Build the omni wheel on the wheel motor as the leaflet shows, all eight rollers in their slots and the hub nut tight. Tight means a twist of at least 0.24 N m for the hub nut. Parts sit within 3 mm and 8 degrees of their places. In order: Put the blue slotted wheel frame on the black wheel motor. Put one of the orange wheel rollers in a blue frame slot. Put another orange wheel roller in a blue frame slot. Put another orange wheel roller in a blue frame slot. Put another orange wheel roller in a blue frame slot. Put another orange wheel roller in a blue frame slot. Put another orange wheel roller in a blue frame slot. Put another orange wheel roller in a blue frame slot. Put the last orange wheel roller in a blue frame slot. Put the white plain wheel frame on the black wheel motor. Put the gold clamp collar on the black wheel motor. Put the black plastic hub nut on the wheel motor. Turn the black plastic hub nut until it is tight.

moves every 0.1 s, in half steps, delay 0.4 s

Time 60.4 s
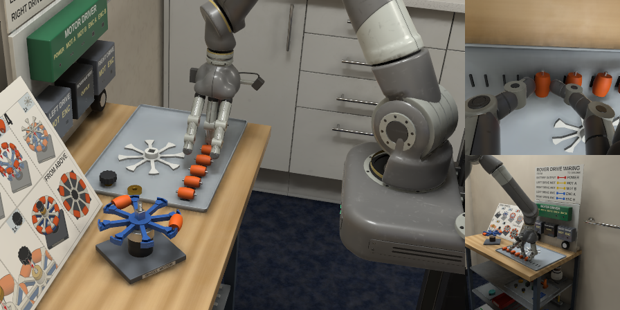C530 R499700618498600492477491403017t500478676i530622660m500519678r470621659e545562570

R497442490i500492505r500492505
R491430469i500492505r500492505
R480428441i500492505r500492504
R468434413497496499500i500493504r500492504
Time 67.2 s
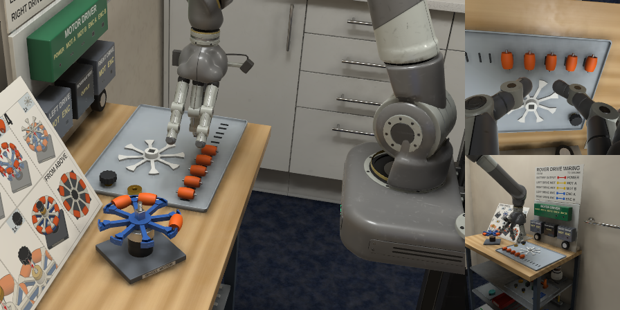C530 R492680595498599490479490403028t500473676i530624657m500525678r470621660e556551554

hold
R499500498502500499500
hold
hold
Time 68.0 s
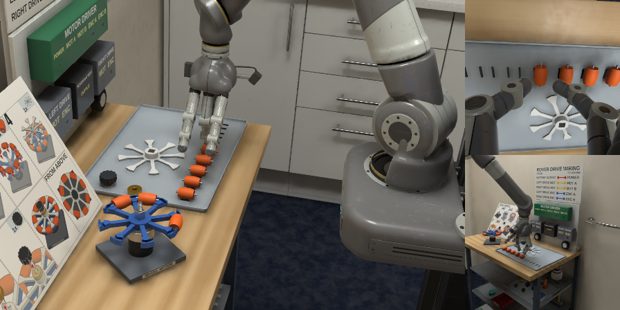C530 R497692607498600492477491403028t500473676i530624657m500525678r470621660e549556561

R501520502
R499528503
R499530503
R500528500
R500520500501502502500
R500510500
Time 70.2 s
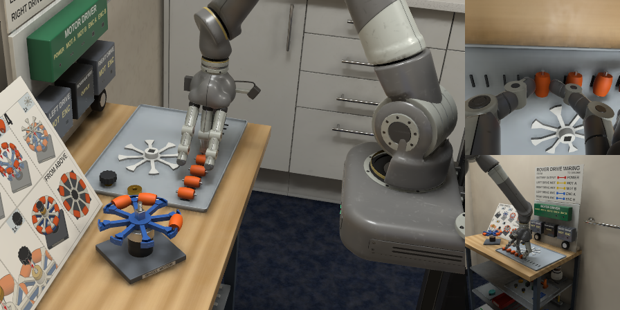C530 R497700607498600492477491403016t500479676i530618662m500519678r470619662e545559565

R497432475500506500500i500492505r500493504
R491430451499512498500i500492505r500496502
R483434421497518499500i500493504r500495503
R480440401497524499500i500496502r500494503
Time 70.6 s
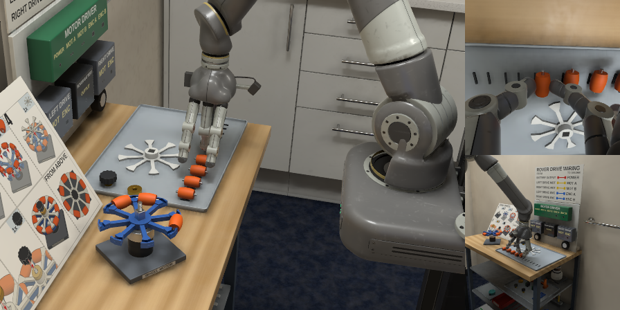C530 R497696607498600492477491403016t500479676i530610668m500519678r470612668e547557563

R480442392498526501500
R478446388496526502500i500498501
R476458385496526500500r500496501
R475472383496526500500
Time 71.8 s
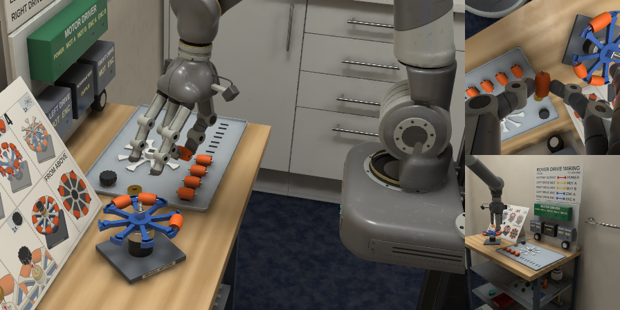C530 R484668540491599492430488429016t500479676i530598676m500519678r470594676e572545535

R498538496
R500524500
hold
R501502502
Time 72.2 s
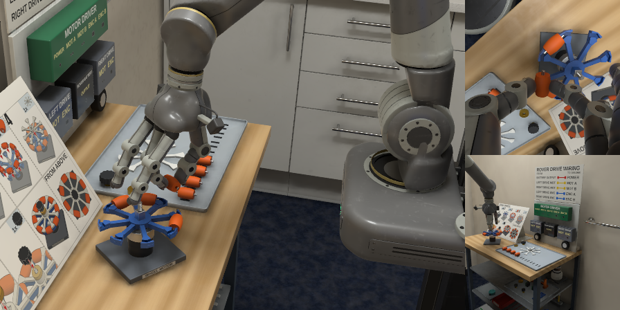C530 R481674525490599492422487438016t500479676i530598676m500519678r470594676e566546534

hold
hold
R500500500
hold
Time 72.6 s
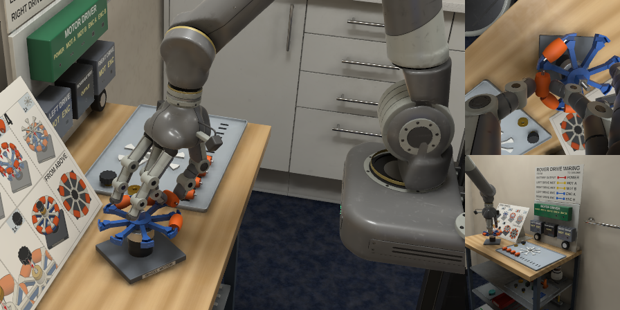C530 R481679525490599492422487439016t500479676i530598676m500519678r470594676e564547534

hold
R500506500
R499512498501500502500
R499516498
R500518500
R500516500
R500512500
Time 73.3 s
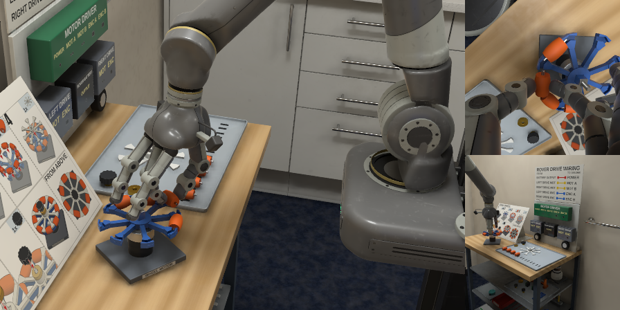C530 R481680525489599492422486439016t500479676i530598676m500519678r470594676e563547534

hold
hold
hold
hold
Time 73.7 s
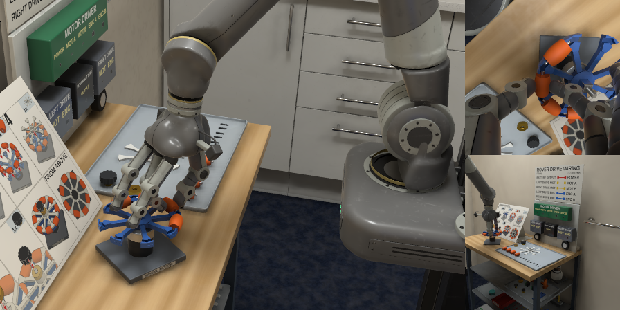C530 R481684525489599492422486439016t500479676i530598676m500519678r470594676e560548534

hold
Rt500506498m500491497
Rt500499500m500499500
Rt500498500m500501500
Rt500497500m500503500
Rt500497500m500504500
Rt500496500i500502499r500502499
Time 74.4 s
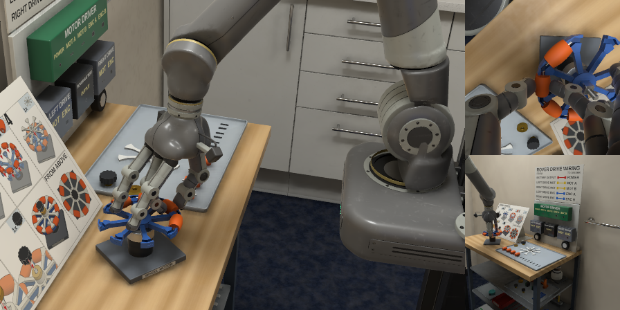C530 R481684525489599492422486438017t500479676i530598676m500519678r470594676e560548534

Ri500509495r500510495
Ri500516491r500516492
Ri500520487m500501500r500522487
Ri500516488
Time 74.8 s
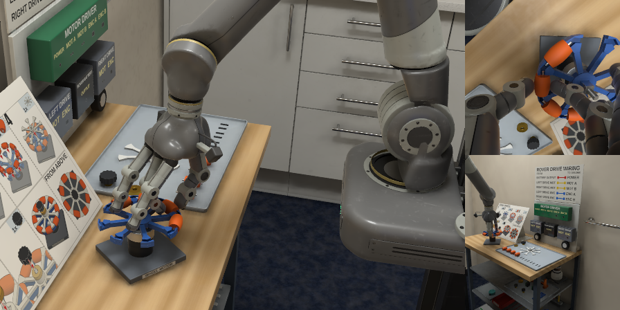C530 R481684525489599492422486438023t500476676i530598676m500522678r470594676e560548534

Ri500510491r500512491
Ri500505496r500509493
R500494500i500505496
R500488500i500508493r500504497
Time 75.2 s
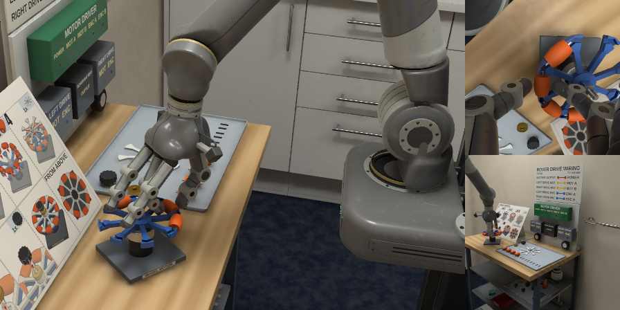C530 R481684525489599492422486438028t500473676i530615665m500524678r470613666e560548534

R501472502i500505496
R499450503
R503438514500496500500
R508440538501490497500
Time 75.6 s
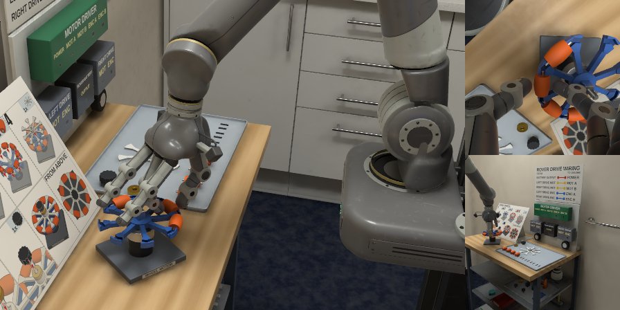C530 R481683525489599492422486438028t500473676i530621660m500524678r470624658e561547534

R513458572501482497500
R517480603501472497500
R524496624503466496500
R525506631503466496500
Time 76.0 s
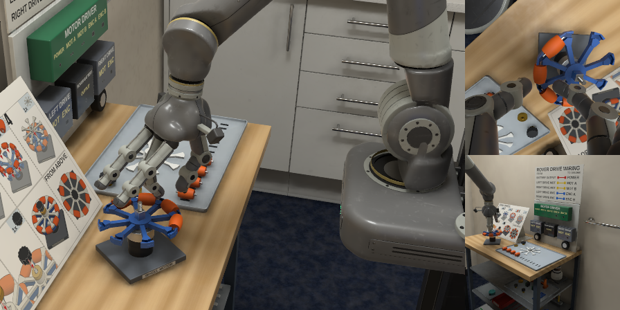C530 R481674526488599492423486437028t500473676i530624657m500524678r470625657e568546534

R524520629503466496500
R522536625503466496500
R522550621504468498500
R522558616504470500500
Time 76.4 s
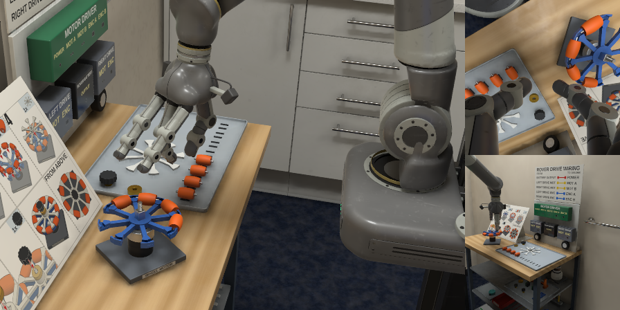C530 R485668547491599491437487423028t500473676i530624657m500524678r470625657e572545536

R520562604504472498500
R516564586504478498500
R510558557504484500500
R504542527
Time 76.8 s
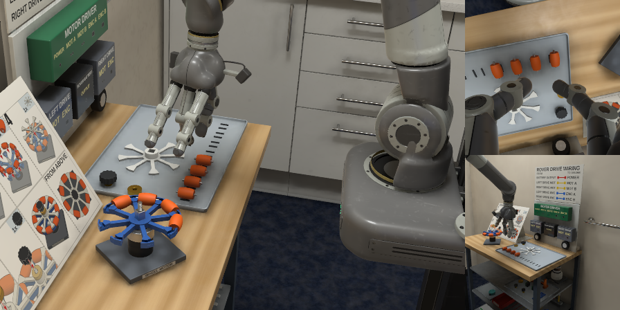C530 R491677579496599490462489408028t500473676i530624657m500524678r470625657e560549547

R501524506
R500510500
hold
hold
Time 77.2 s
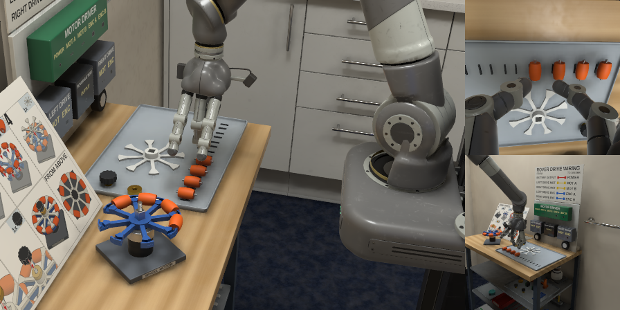C530 R494689595498600490476490403028t500473676i530624657m500524678r470624657e552553555

hold
hold
R500508500
R500518500
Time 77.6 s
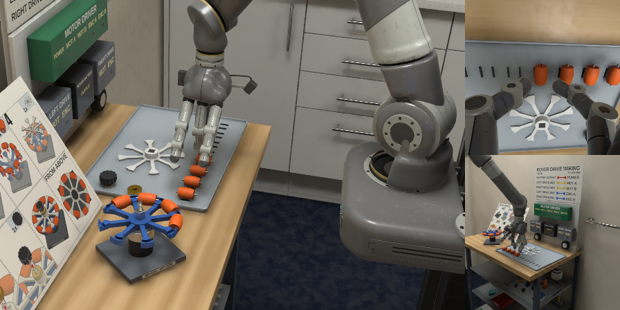C530 R494692596498600491477491403028t500473676i530624657m500524678r470624657e550554557

R501528502
R501532502
R500526500500498500500
R500520500
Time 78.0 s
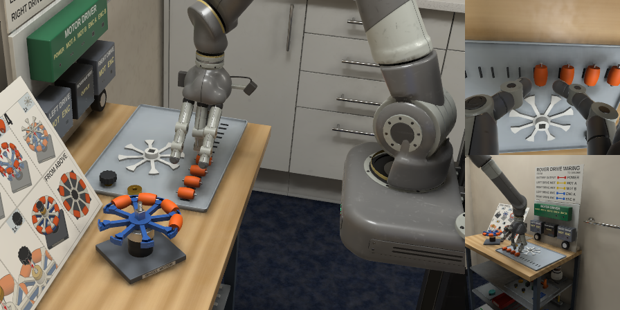C530 R494694596498600492477491403028t500473676i530624657m500524678r470624657e549555557

R500510500
hold
hold
Rm500501500
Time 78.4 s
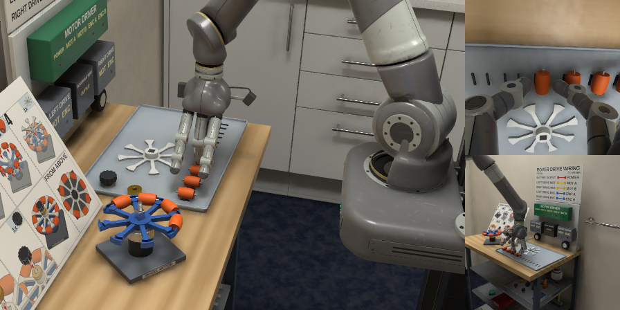C530 R494700596498600492477491403028t500473676i530624657m500524678r470624657e546557560

Rt500502500m500499500
Rt500506500m500495500
hold
Rt500506500m500495500
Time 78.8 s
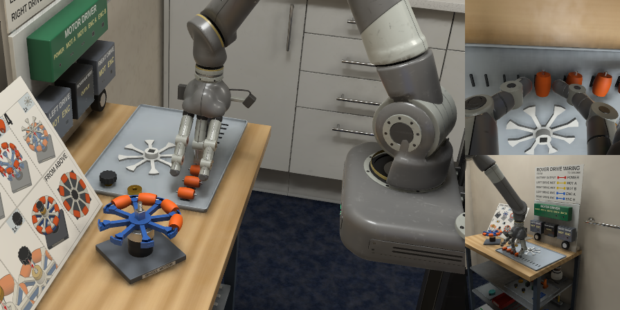C530 R494700596498600492477491403028t500473676i530624657m500524678r470624657e546557560

Rt500506500m500495500
Rt500503499i500499500m500495498
Rt500507497i500496504m500488495r500495504
Rt500510495i500493506m500482492r500493506
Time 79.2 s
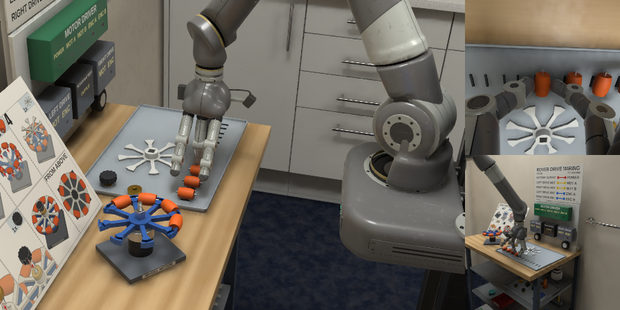C530 R494700596498600492477491403020t500477676i530624657m500521678r470624657e546557560

Rt500511495i500492506r500493506
R500496500t500512495i500492506m500482493r500492506
R500490500i500492506r500492506
R499472498500502500500i500492505r500492506
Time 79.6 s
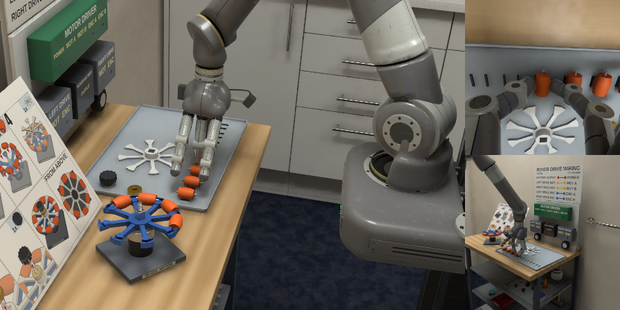C530 R494700596498600492477491403017t500479676i530622659m500519678r470622659e546557560

R499452498i500492505r500492505
R498438483500512500500i500492505r500492505
R494432461500528500500i500492505r500493504
R490436434500544500500i500492505r500493504
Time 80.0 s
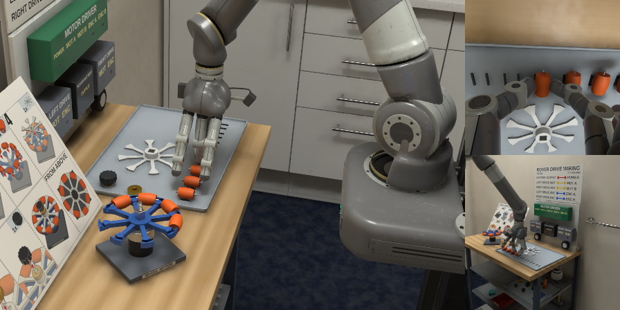C530 R494697596498600492477491403016t500479676i530611668m500519678r470612667e548556559

R486446413498558501500
R484454405498562501500
R486460409497560499500i500498501r500497501
R486462413496560500500
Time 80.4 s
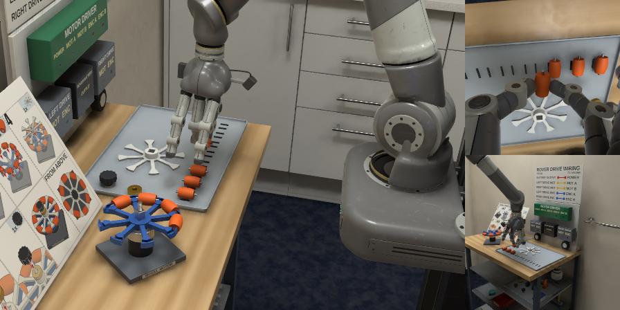C530 R493683587496600493458491410016t500479676i530601673m500519678r470603673e557550549

R485466416496558502500r500497501
R488472417498556501500i500499500r500496501
R487476415498556501500
R486484418498556501500
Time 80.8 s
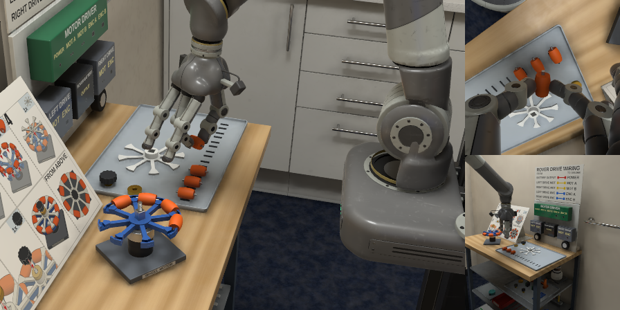C530 R490674569492600494425490435016t500479676i530598675m500519678r470599675e566547541

R487492419498554501500i500498501
R487496419496554502500
R486498422497554504500
R486498422499554503500
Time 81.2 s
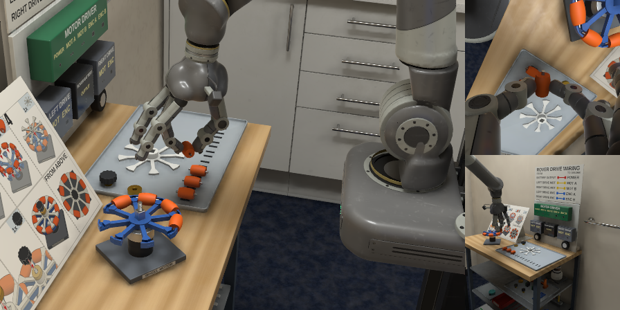C530 R486668548489599498403489479016t500479676i530597676m500519678r470594676e575545535

R487500419498554501500
R486500418498554501500
R485500416501556502500
R485502416501556502500
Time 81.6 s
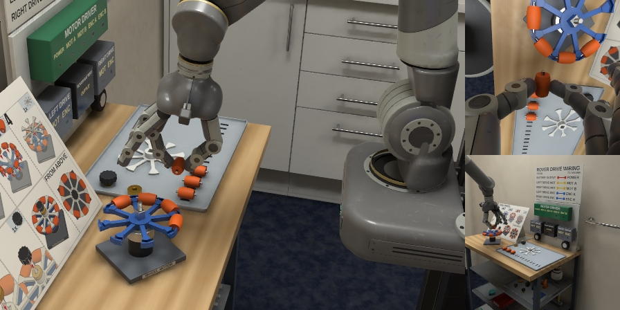C530 R484667533488599502402488516016t500479676i530595676m500519678r470594676e575545533

R487512419499552503500
R489524432499546503500
R492538457500530500500
R497546481500512500500
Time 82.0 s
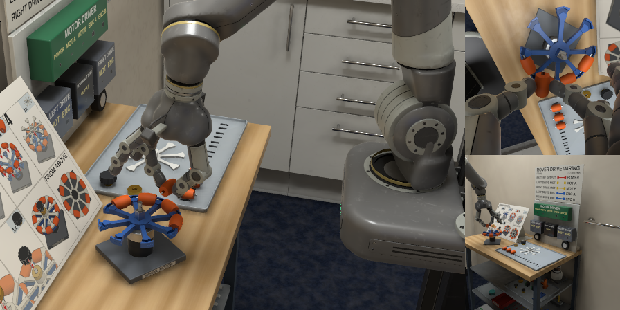C530 R480668514489599508418487555016t500479676i530595677m500519678r470594676e570546531

R498538496
R501524502498500501500
R501510502
hold
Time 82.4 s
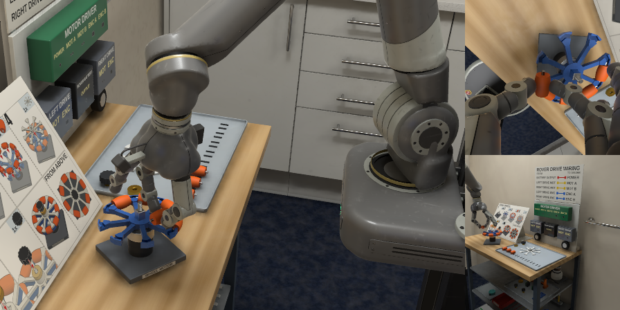C530 R478674501492599511437486576016t500479676i530595677m500519678r470594676e559548526

hold
hold
hold
R500500500500502500500
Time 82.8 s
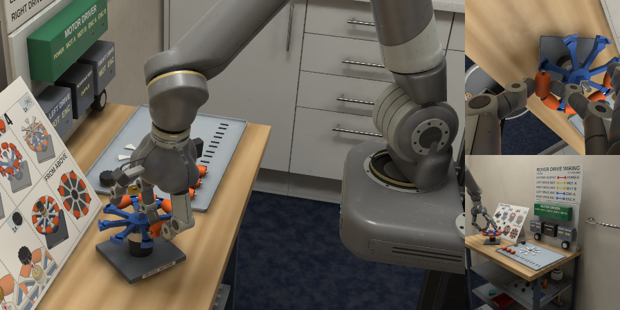C530 R478679501491599511438486577016t500479676i530595677m500519678r470594676e556549525

hold
hold
R501504502
R501508502
R499512503
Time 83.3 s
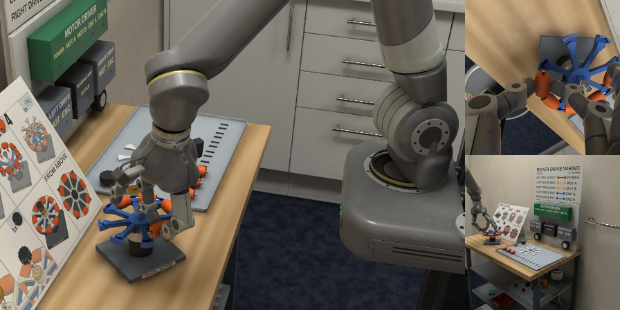C530 R478679501491599511438486577016t500479676i530595677m500519678r470594676e556549525

R499514503
R499514503
R500514500
R500510500
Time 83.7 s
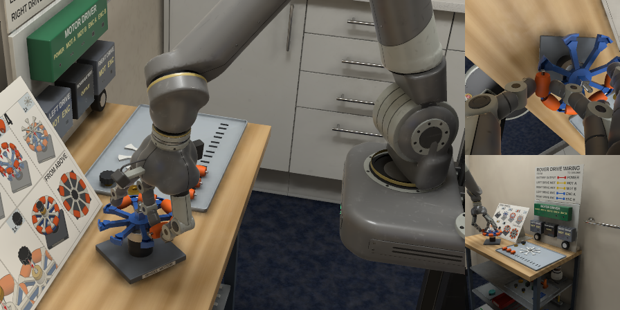C530 R478681502491599511438486577016t500479676i530595677m500519678r470594676e555550525

R500506500
hold
hold
hold
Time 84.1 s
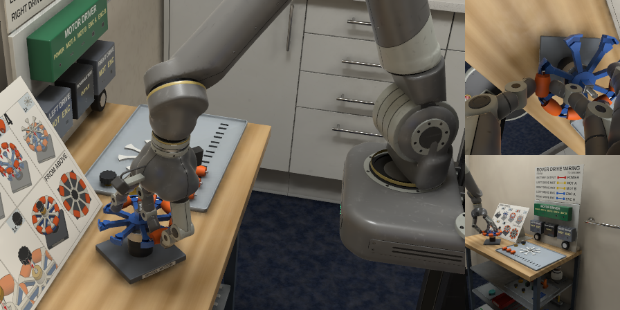C530 R478683502492599511438486577016t500479676i530595677m500519678r470594676e553550524

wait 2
Rt500506498m500491497
Rt500499500m500499500
Rt500498500m500501500
Rt500497500m500503500
Rt500497500m500504500
Rt500497500i500502499r500502499
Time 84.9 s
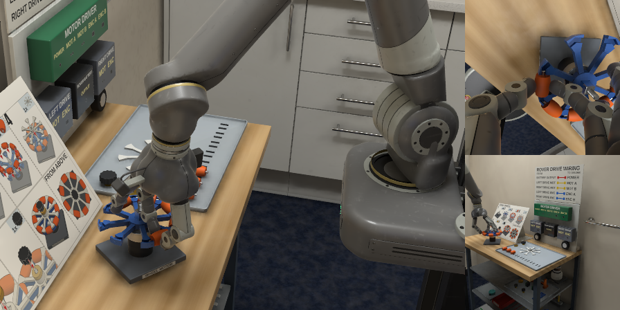C530 R478684502491599511438486577017t500479676i530595677m500519678r470594676e553551524

Rt500497500i500508496r500509496
Ri500517491r500519490
Ri500520487m500501500r500518490
Ri500519487r500516489
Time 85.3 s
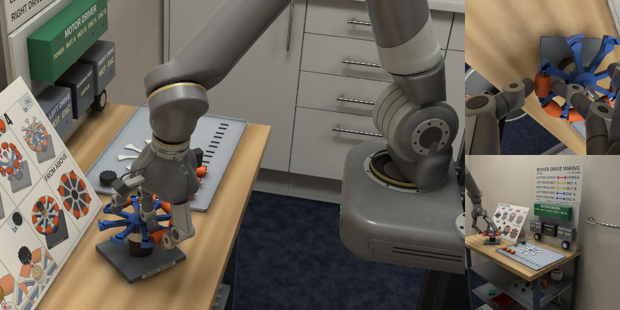C530 R478684502491599511438486577024t500475676i530595676m500523678r470594676e553551524

R500496500i500511492r500513490
R500490500i500509493r500510492
R500476500
R500456500i500503497r500503497
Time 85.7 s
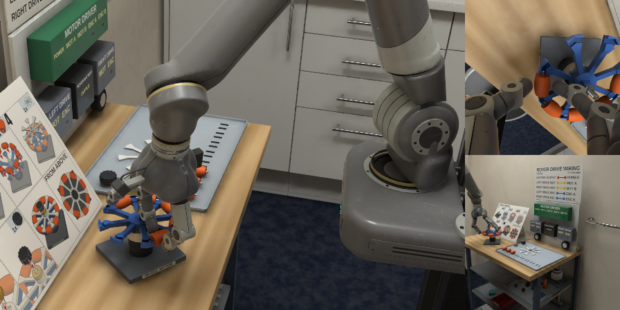C530 R478684502491599511438486577027t500474676i530612667m500524678r470612667e553551524

R503442510502504499500r500502499
R504440527502510499500i500501498
R506452553499522498500i500504496
R509472582497538499500
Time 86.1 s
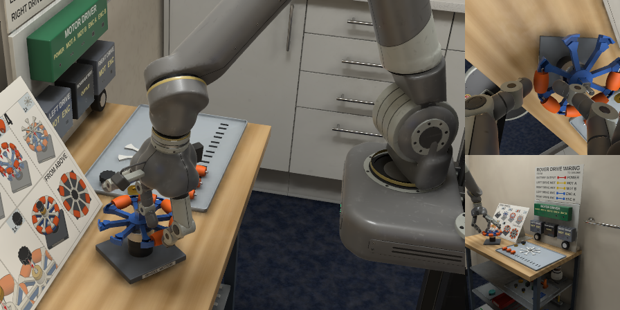C530 R478680502491599511438486577028t500473676i530623658m500525678r470623658e555550525

R512490606497548499500i500505496
R514500618496550497500i500505496
R515512620496550497500i500503497
R514528614499550498500
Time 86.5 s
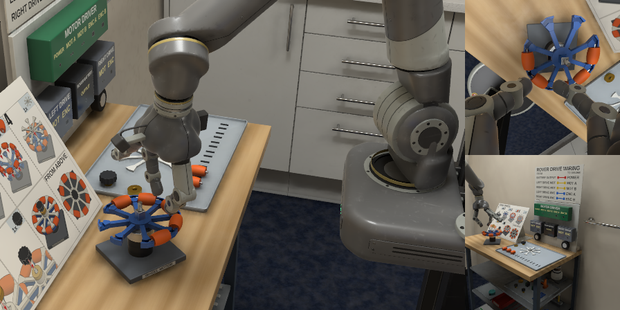C530 R480668513493599512453487587028t500473676i530621660m500525678r470624657e565547529

R515548606500548500500
R513564598500544500500i500503497
R509570587500536500500
R509570567500528500500
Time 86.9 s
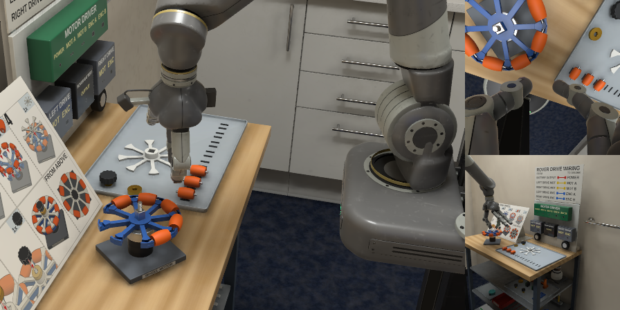C530 R483671540499599510490490599028t500473676i530623659m500525678r470624658e565546533

R508558543501518502500
R503540519501508502500
R500522504
R500508500501500502500
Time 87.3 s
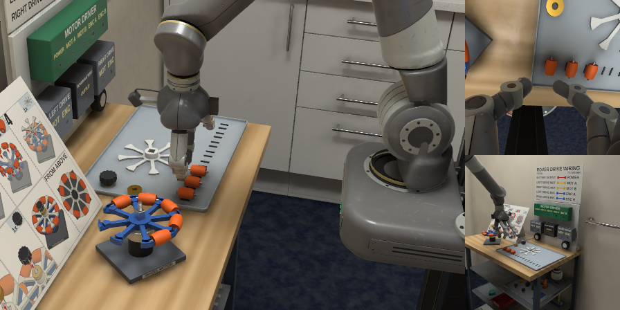C530 R486686559503600509519491598028t500473676i530622659m500525678r470624658e554550537

hold
hold
hold
hold
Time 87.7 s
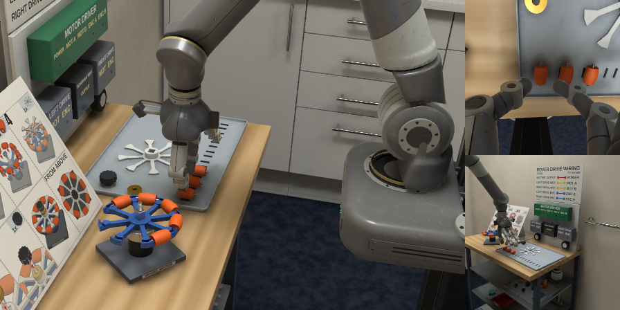C530 R486692561503600509523491597028t500473676i530622659m500525678r470624658e550551538

R500506500
R498512501
R498520501
R501524502
R501526502
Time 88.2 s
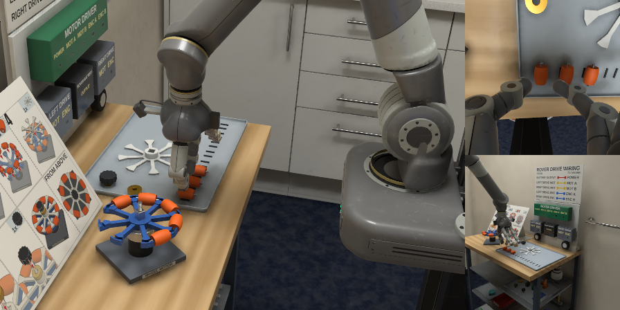C530 R486692561502600509523491597028t500473676i530622659m500525678r470624658e551551538

R500524500
R500520500
R500514500
hold
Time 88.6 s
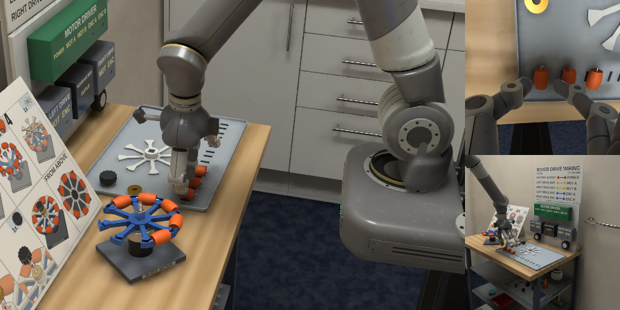C530 R486696562502600509523491597028t500473676i530622659m500525678r470624658e546553539

hold
Rt500499500
Rt500503500i500502498m500496500
Rt500504500m500495500
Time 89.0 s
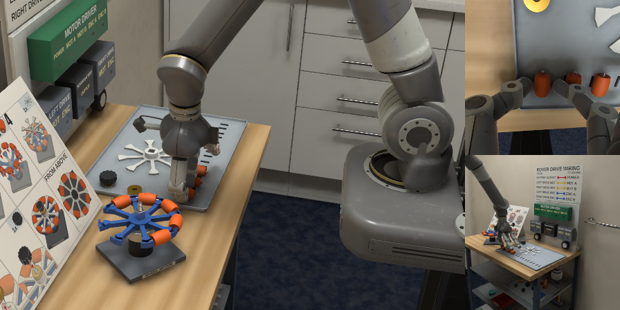C530 R486700562502600509523491597028t500474676i530622659m500525678r470624658e544554539

Rm500495500
Rt500504500m500495500
Rt500504500m500499500
Rt500502499m500496498
Rt500505498i500500499m500489496r500497502
